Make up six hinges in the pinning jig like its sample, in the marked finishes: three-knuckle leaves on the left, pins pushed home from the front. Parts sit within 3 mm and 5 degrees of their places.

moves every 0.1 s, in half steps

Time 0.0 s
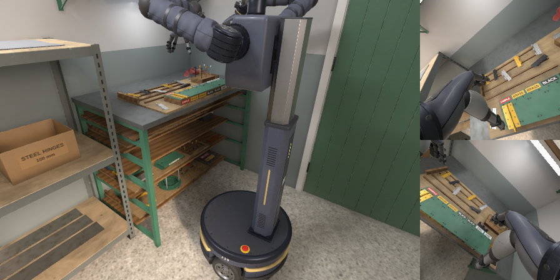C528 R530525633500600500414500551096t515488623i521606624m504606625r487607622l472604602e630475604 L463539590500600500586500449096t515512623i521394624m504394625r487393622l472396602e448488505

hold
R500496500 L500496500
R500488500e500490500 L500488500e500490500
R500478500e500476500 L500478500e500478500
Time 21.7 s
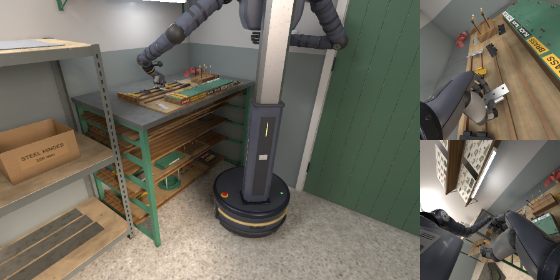C528 R576520638439491421421501561045t515517624i521577625m504577625r488578622l473580609e688526614 L425601624507600496459499409011t518471607i518437608m506455564r490458557l478458552e462516563

L555470519498502499500e505478461
L575468526498504499500e502474462
L591466532500506500500e507478461
L601466533500506500500
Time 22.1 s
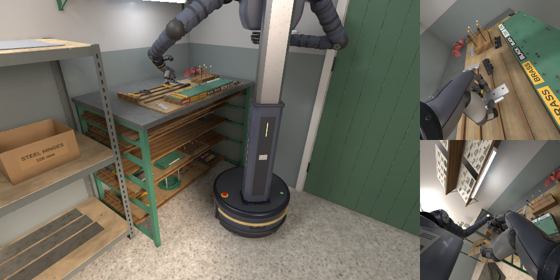C528 R576520638439491421421501561045t515517624i521577625m504577625r488578622l473580609e688526614 L444594631507600495456498410011t518471607i518437608m506455563r490457556l478458552e463511554

L606468534500506500500
L606470534501506498500
L606476534503506500500
L609482534503508500500
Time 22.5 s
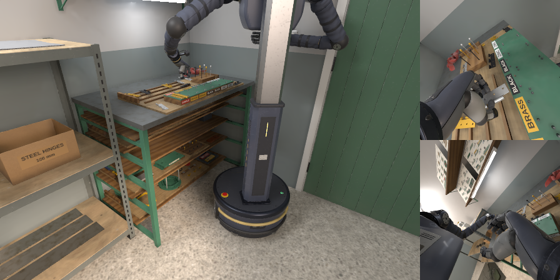C528 R576520638439491421421501561045t515517624i521577625m504577625r488578622l473580609e688526614 L468588638506600495451499413011t518471607i518437608m506455563r490457556l478458552e464509550

L610486535501508498500
L609490537501506498500
L609496537503508500500
L609502537503508500500
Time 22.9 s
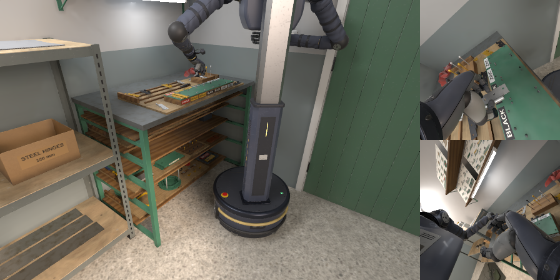C528 R576520638439491421421501561045t515517624i521577625m504577625r488578622l473580609e688526614 L492586646506600496446500416011t518471607i518437608m506455563r490457556l478458552e466514554

L607510538501508498500e538562533
L606516540500508497500e548570539
L602520539498506499500e551566542
L589524535498506499500e551558542
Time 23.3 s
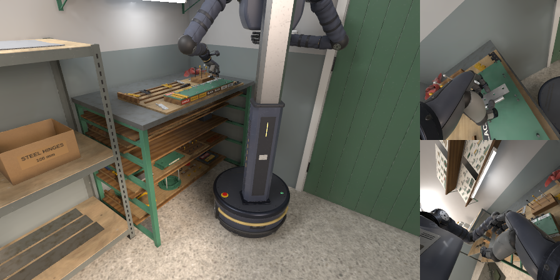C528 R576520638439491421421501561045t515517624i521577625m504577625r488578622l473580609e688526614 L515590655506600495442500419011t518471607i518437608m506455563r490457556l478458552e475528562

L563530526e540542533
L535536515500502500500
L514524505
hold
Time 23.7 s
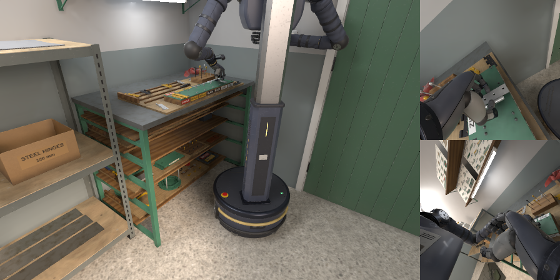C528 R576520638439491421421501561045t515517624i521577625m504577625r488578622l473580609e688526614 L522596658506600495440500420011t518471607i518437608m506455563r490457556l478458552e482535568

hold
hold
L500504500498500496500
L500510503495500493500
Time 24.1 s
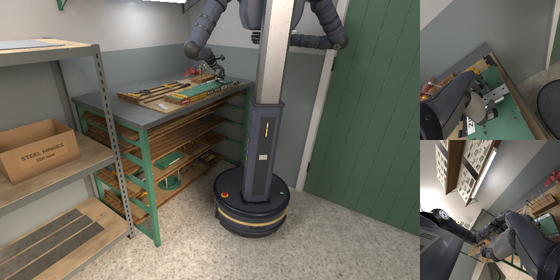C528 R576520638439491421421501561045t515517624i521577625m504577625r488578622l473580609e688526614 L522597658509599494440500420011t518471607i518437608m506455563r490457556l478458552e481535568

L499510502
L499510502
hold
L500502503
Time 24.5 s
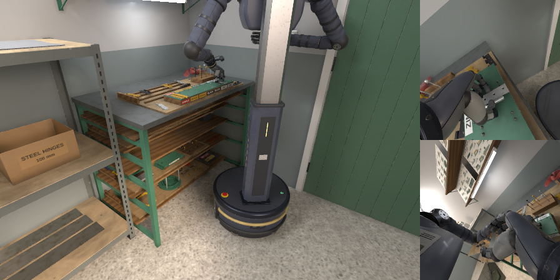C528 R576520638439491421421501561045t515517624i521577625m504577625r488578622l473580609e688526614 L522599658510599493440500420011t518471607i518437608m506455563r490457556l478458552e481535569

L500502503
L500502503
hold
hold
Lt500497498i501504498
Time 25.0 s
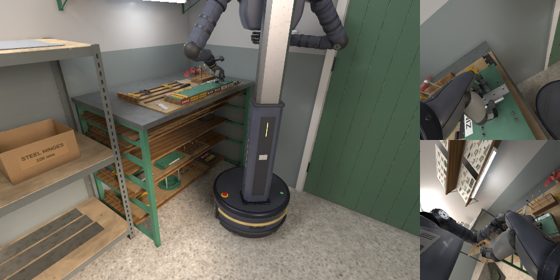C528 R576520638439491421421501561045t515517624i521577625m504577625r488578622l473580609e688526614 L522599659510599493440500420011t517471607i518437608m506455563r490457556l478458552e481535570

L500498500t500501500i500501500
Lt500502500i500498500
L500496500t500503500i500497500
L500494500t499504500i499495500
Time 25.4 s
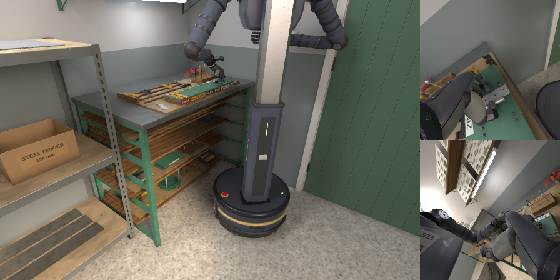C528 R576520638439491421421501561045t515517624i521577625m504577625r488578622l473580609e688526614 L522598659510599493440500420013t517473607i518435608m506455563r490457556l478458552e481535570

L500492500t499509500i499489499m500501505r500501504l500501501
L500482500t498509500i498489499m500501506l501503503
L502472504500502500500m500500506r500503505l500501503
L505468518501512498500m500500506r500501505l501501506
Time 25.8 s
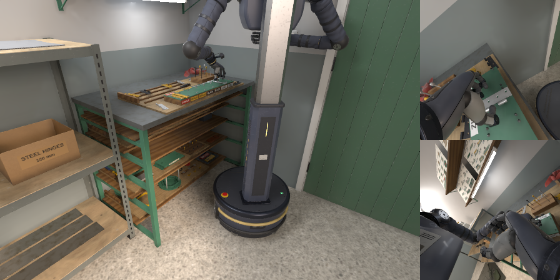C528 R576520638439491421421501561045t515517624i521577625m504577625r488578622l473580609e688526614 L522594660509599493439500421029t515483607i516423607m506456569r490460561l478460554e480534570

L510466538501524498500t501501499i500499500m500501505r500501505
L516468564501540498500m500501504r500499503e479508596
L524474585501554498500r500500502
L526484597503560500500m500500501l500501501
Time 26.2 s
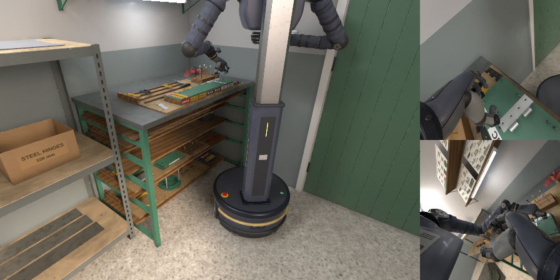C528 R576520638439491421421501561045t515517624i521577625m504577625r488578622l473580609e688526614 L526588675507599491416501445029t517483607i516423607m506457574r490460565l479460559e476536590

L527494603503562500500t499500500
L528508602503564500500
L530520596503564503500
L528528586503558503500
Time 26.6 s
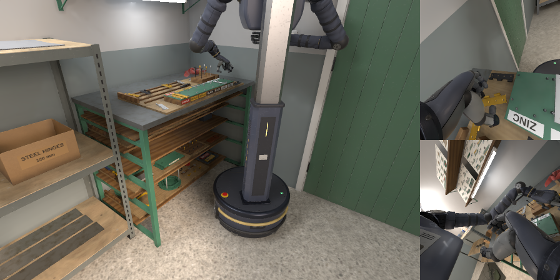C528 R576520638439491421421501561045t515517624i521577625m504577625r488578622l473580609e688526614 L532591696502600491400501491029t516483607i516423607m506457574r490460566l479461559e484534624

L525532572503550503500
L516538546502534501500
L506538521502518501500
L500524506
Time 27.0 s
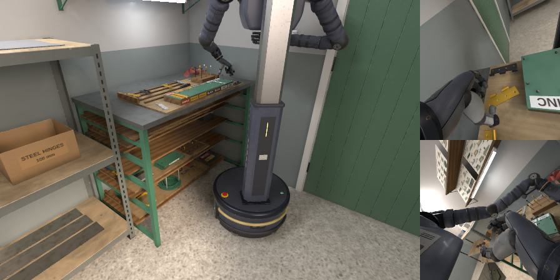C528 R576520639439491421421501561045t515517624i521577625m504577625r488578622l473580609e688526614 L535598705499600491401500514029t516483607i516423607m506457574r490460566l479461559e497528643

hold
hold
hold
L486502507500500500500
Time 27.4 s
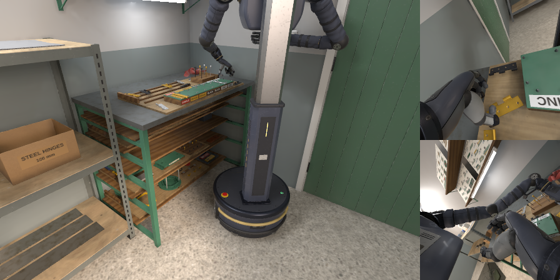C528 R576520638439491421421501561045t515517624i521577625m504577625r488578622l473580609e688526614 L535599705499600491401500514029t516483607i516423607m506457574r490460566l479461559e498528643

L474502512
L470502513500502500500
L472504510
L483502507
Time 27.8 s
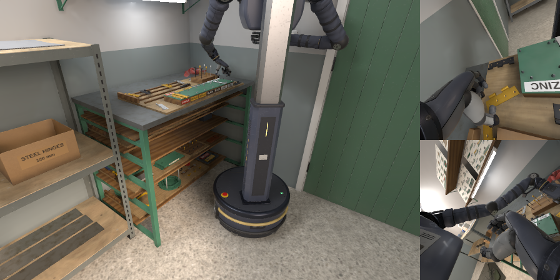C528 R576520638439491421421501561045t515517624i521577625m504577625r488578622l473580609e688526614 L528599708499600491401500514029t516483607i516423607m506457574r490460566l479461559e498525647

hold
hold
hold
L497522482t501495500i501505500
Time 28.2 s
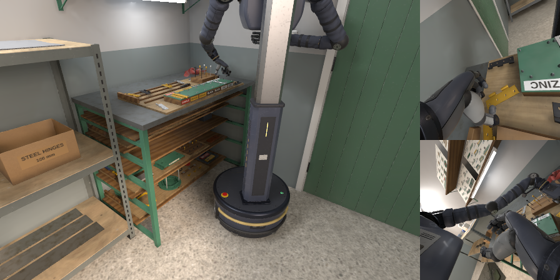C528 R576520638439491421421501561045t515517624i521577625m504577625r488578622l473580609e688526614 L528600708499600492401500514029t516483607i516423607m506457574r490460566l479461559e498525647

L494542468
L495540475
L499526492t500497500i500504500
L501518498
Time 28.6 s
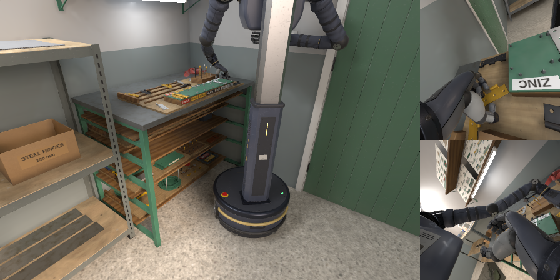C528 R576520638439491421421501561045t515517624i521577625m504577625r488578622l473580609e688526614 L528608703499600491401500514020t517478607i517429607m506457574r490460566l479461559e499527645

L502510501i500502500
L502504501
Lt500500499i501503499
Lt500496499i501506498m500500497r500500497l500499498
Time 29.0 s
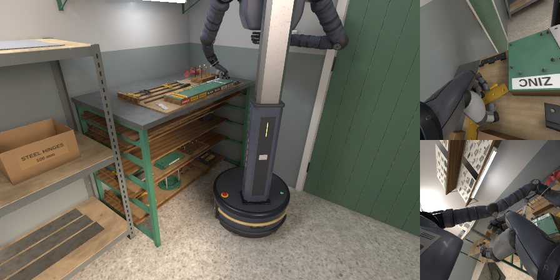C528 R576520638439491421421501561045t515517624i521577625m504577625r488578622l473580609e688526614 L528608704499600492401500514018t517477606i517432607m506457574r490460566l479461559e500527645

Lt500493498i501508497l501500497
Lt500497501i500502501m500500501r500500501l500500501
Lt500497501i499497502l500500502
Lt500502501i499498502m500500502
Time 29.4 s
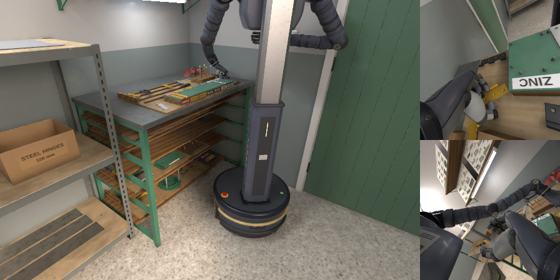C528 R576520638439491421421501561045t515517624i521577625m504577625r488578622l473580609e688526614 L528608704499600491401500514012t517473606i518435606m506457574r490460566l479461559e500527645

Lt500498500i500502501m500500498r500499498l500499498
Li501505499m500500497r500500497
Lm500500497
Lt501497499i501504499m500500497r500500497l501500498
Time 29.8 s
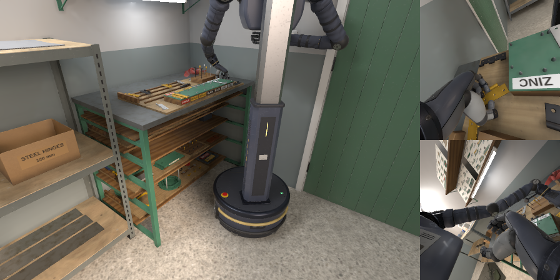C528 R576520638439491421421501561045t515517624i521577625m504577625r488578622l473580609e688526614 L528608704499600491401500514011t517472606i518436607m506457571r490460563l479460557e500527645

Lt500497499m500500497l501499498
Li500505499m500500497r500500497l501499498
Lm500500497r500500497l500500498
hold
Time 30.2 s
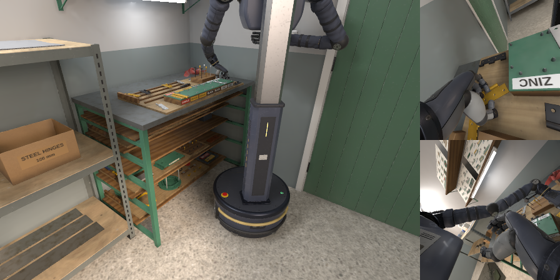C528 R576520638439491421421501561045t515517624i521577625m504577625r488578622l473580609e688526614 L528608704499600492401500515011t517472607i518436608m507457567r491460560l479460554e500527645

Lm500500497r499499498l500500498
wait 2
L500500500t500495498i501507497m500499499r500499499l500499499
L500494500r500499498
L500486500t501493497i502509496m500499499l500499498
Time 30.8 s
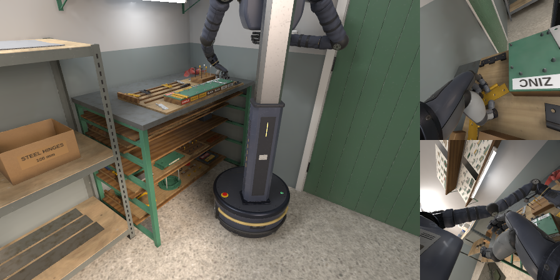C528 R576520638439491421421501561045t515517624i521577625m504577625r488578622l473580609e688526614 L528608704499600491401500515011t517472607i518436608m507456564r490458558l478459552e499527645

L500476500m500499499r500499498
L498464499
L497452495502502501500
L498442475503516500500
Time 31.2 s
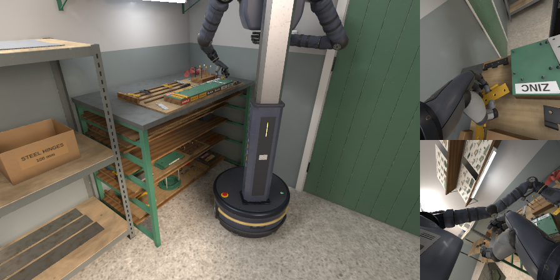C528 R576520638439491421421501561045t515517624i521577625m504577625r488578622l473580609e688526614 L528600703498600492401499515011t518472607i518437608m506455563r490458556l478458551e494528641

L495438448503532500500
L488444420505546504500
L483452400505554507500
L477458390502558507500
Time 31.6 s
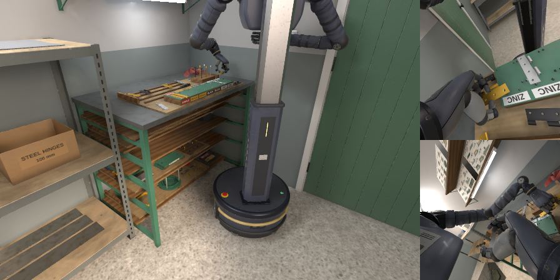C528 R576520638439491421421501561045t515517624i521577625m504577625r488578622l473580609e688526614 L525588687493600498411495545011t518472607i518437608m506455563r490458556l478458551e482529631

L473464388502560507500
L467472389501558508500
L463478390499556510500e436468460
L457484391498556511500e434456466
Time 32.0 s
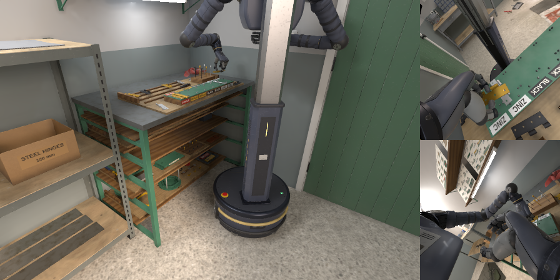C528 R576520638439491421421501561045t515517624i521577625m504577625r488578622l473580609e688526614 L518581663486599504440488579011t518472607i518437608m506455563r490458556l478458551e469525620

L453488390496556510500e441456464
L449494391494554510500e443452468
L446500394492554509500e450452466
L442506396492554506500
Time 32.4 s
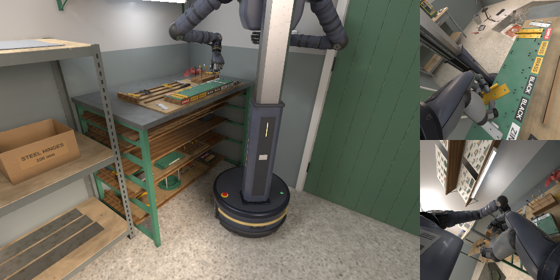C528 R576520638439491421421501561045t515517624i521577625m504577625r488578622l473580609e688526614 L507579639482598509478487597011t518472607i518437608m506455563r490458556l478458551e456515612

L439510396492552506500
L435514401490552505500
L434520405489552504500
L430526410487552499500
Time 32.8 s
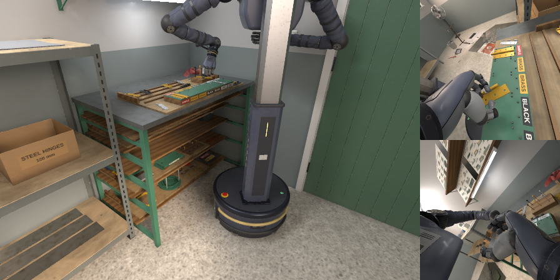C528 R576520638439491421421501561045t515517624i521577625m504577625r488578622l473580609e688526614 L495582620482598510514492599011t518472607i518437608m506455563r490458556l478458551e448505601

L429530414488550495500
L429534420488548492500
L433538431489544491500
L453540454492530493500
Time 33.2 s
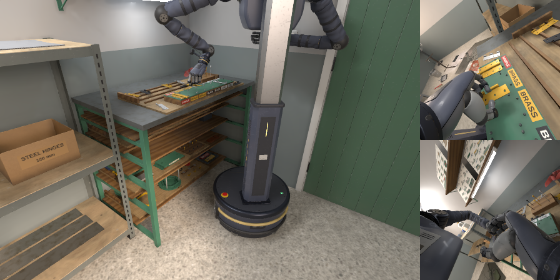C528 R576520638439491421421501561045t515517624i521577625m504577625r488578622l473580609e688526614 L478590599491599507553499585011t518472607i518437608m506455563r490458556l478458551e443494593

L474538475495516496500
L489524491497508497500
hold
L500500500
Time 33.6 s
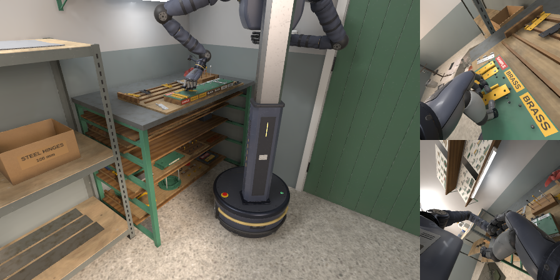C528 R576520638439491421421501561045t515517624i521577625m504577625r488578622l473580609e688526614 L474596596493600505560500580011t518472607i518437608m506455563r490458556l478458551e443495592

hold
L501500498500500503500
L501506498506500511500
L503510497511502518500
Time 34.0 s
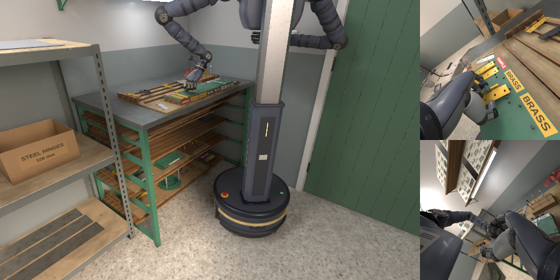C528 R576520638439491421421501561045t515517624i521577625m504577625r488578622l473580609e688526614 L474597596488599508560501580011t518472607i518437608m506455563r490458556l478458551e444497592

L503510497509502514500
L501510498
L500506500t499492496i501508497
L500504503
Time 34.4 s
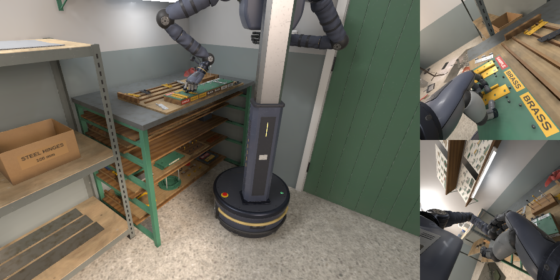C528 R576520638439491421421501561045t515517624i521577625m504577625r488578622l473580609e688526614 L474599596484598511561501579011t517472607i518436608m506455563r490458556l478458551e445500592

L499502504
hold
L500500503
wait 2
Lt500495497i501507497
Lt500498499i500502499
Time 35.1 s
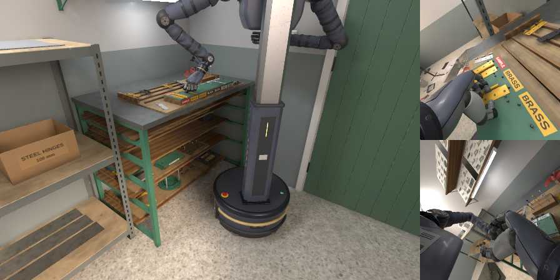C528 R576520638439491421421501561045t515517624i521577625m504577625r488578622l473580609e688526614 L474599596484598511561501579011t517471607i518436609m506455563r490458556l478458551e445500592

L500498500t500501500i500499500
L500496500t500502500i500498500
L500494500t500504500i500496500
L500492500t499508500i499491500m500501503r500501502l500501502
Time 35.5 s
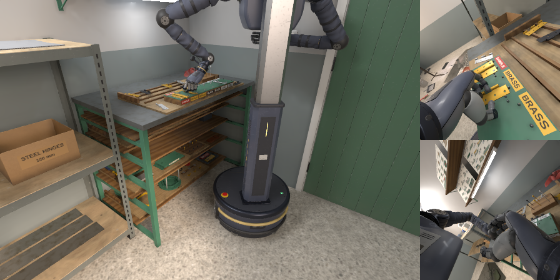C528 R576520638439491421421501561045t515517624i521577625m504577625r488578622l473580609e688526614 L474598596484598511561501579014t517473607i518434609m506455563r490458556l478458551e445500592

L500480500500498500500t498511501i498489499m500501506r500501503l500501503
L499468507500496500500t498508500r500502507l501502506
L496464529500486500500t499504500m500500506r500501506l500501504
L494466556498470499500t501501499m500500505r500501504l500500503
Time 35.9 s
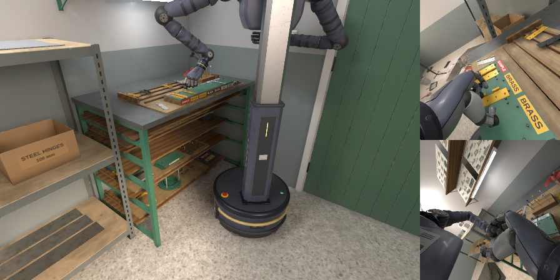C528 R576520638439491421421501561045t515517624i521577625m504577625r488578622l473580609e688526614 L474592599484598511557501582029t515483607i516423608m506456569r490460562l478460556e443496593

L489468586498454499500m500501504r500500502l500500502
L486468607500440500500m500500503r500500502
L483474613501432498500r500500502
L480482610503430497500r500500502l500500501
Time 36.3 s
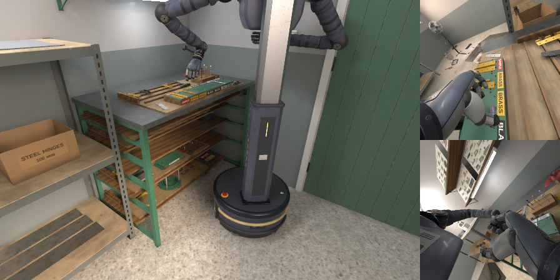C528 R576520638439491421421501561045t515517624i521577625m504577625r488578622l473580609e688526614 L471585620481598503517500599029t516483607i516423608m506456574r490460565l478460558e443494599

L481488603503428497500
L482496596504428495500
L482506590504430495500l501501501
L480512586504430495500
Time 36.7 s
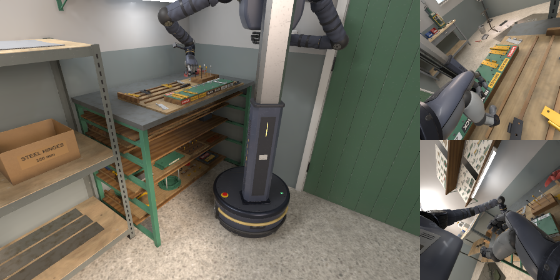C528 R576520638439491421421501561045t515517624i521577625m504577625r488578622l473580609e688526614 L467584642485599495462499593029t516483607i516423608m506456574r490460566l478460559e446499606

L481518582505430494500
L484524576507430495500
L486530570505434497500
L488532562504440495500
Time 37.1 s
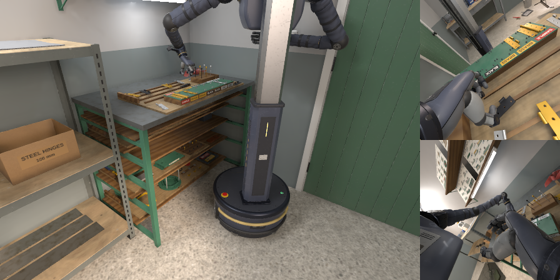C528 R576520638439491421421501561045t515517624i521577625m504577625r488578622l473580609e688526614 L463589659492599492420499560029t516483607i516423608m506456574r490460566l479461560e451506613

L493538542504458495500
L494540522501476498500
L498526509502490501500
hold
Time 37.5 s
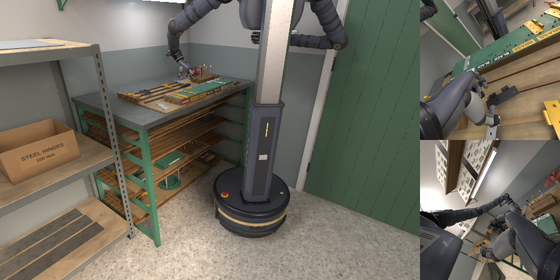C528 R576520638439491421421501561045t515517624i521577625m504577625r488578622l473580609e688526614 L462597666497600491408501540029t516483607i516423608m506456574r490460566l479461560e456511617

hold
hold
L492524485t500495500i500505500
L485544471500502500500
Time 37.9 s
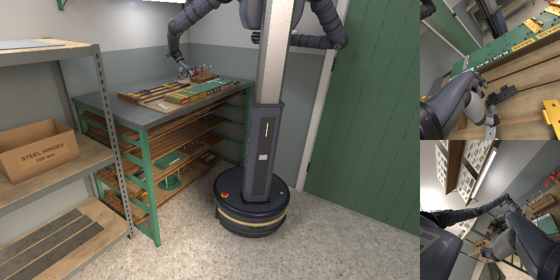C528 R576520638439491421421501561045t515517624i521577625m504577625r488578622l473580609e688526614 L462599664496600492409500541028t516483607i516424608m506456574r490460566l479461560e456512617

L490540478i500505500
L497526492t500497500i500503500
L500516500
L502510501
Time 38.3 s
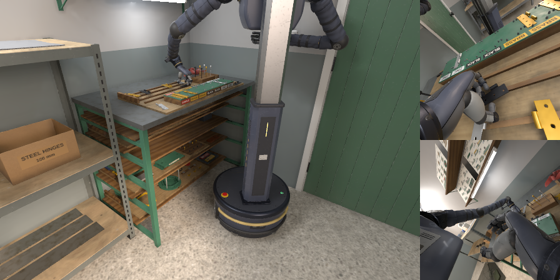C528 R576520638439491421421501561045t515517624i521577625m504577625r488578622l473580609e688526614 L460605662496600492409500541020t516477607i517429608m506456574r490460566l479461560e458514618

Lt500501500i500501500
L500502500t500500499i500504499m500500499r500500499l500500499
Lt501499500i500501500m500501500r499500500l500499500
Lt500498499i500503499m500500499r500500499l500500499
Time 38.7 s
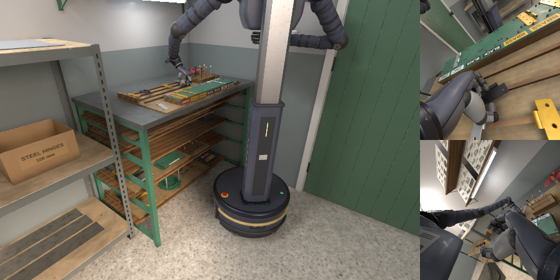C528 R576520638439491421421501561045t515517624i521577625m504577625r488578622l473580609e688526614 L460606662496600492409500541018t517477606i517432607m506456574r490460566l479461559e459515618

Lt501497500i501504500m500500501r500500501l500500501
Lt501496500
Lt501496501i501504501
Lt500496500i499499500
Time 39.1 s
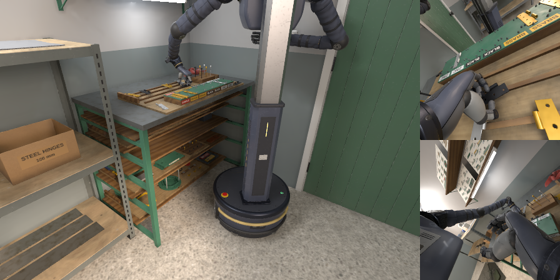C528 R576520638439491421421501561045t515517624i521577625m504577625r488578622l473580609e688526614 L460606662496600492409500541012t518473607i518435608m506456575r490460566l479461560e459515618

Lt500497500i499499500
Lt500497500
Lt500497500
Lt500501499i500502499m500500499
